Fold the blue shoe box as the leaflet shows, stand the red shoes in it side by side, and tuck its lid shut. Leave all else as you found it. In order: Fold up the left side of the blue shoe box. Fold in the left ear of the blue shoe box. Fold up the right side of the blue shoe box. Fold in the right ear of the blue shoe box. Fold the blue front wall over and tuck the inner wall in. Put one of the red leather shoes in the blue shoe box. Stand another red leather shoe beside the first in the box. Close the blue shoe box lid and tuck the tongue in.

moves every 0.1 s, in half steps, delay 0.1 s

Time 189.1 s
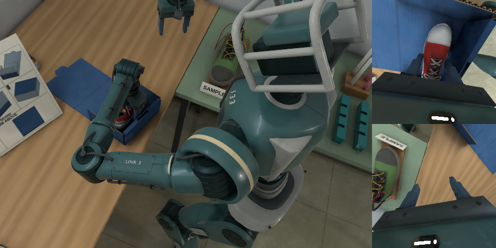C556 R518710482501600499404500473075e592648494 L485753422500600501580500441055e469704350

L500510500
L500510500
L502510499
L502512499
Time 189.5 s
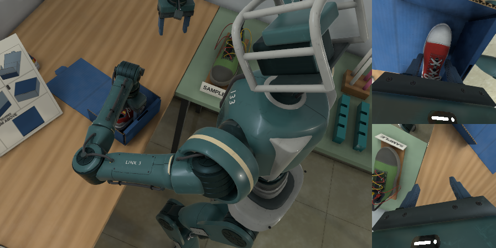C556 R518710482501600499404500473075e592648494 L485756422500600501580500441055e469705349

L502512499
L502512499
L500512500
L500510500
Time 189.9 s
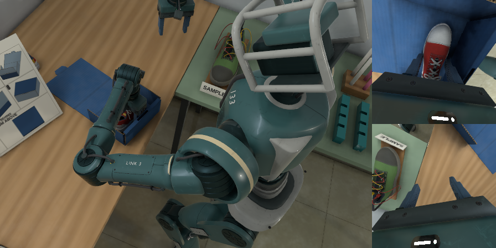C556 R518710482501600499404500473075e592648494 L485758422500600501580500441055e469706349

L500510500
L500508500
hold
L500500500
hold
